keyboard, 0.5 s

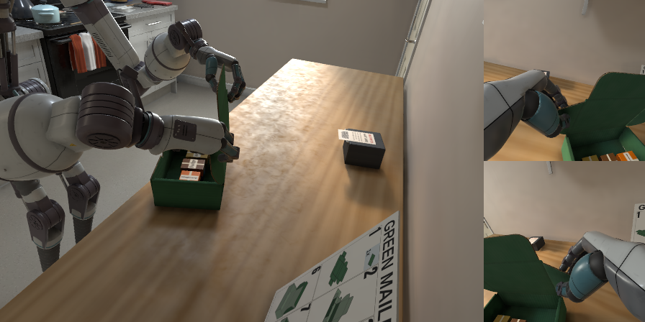R -38 369 641, 20 72 67, 98 -11 -16, 23, tips 22 36 153, 30 80 154, 6 80 154. L -26 370 968, 10 72 -69, -99 12 -3, 4, tips 23 -52 149, 30 -76 153, 6 -76 153. Base. Camera 1416, 4 52 85, 100 -7 0

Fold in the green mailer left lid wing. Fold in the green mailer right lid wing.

R> x16 thumb 0 8 0 index 0 -7 0 middle 0 -9 1 L> x4 thumb 0 -4 -1 index 0 4 -1 middle 0 4 -1
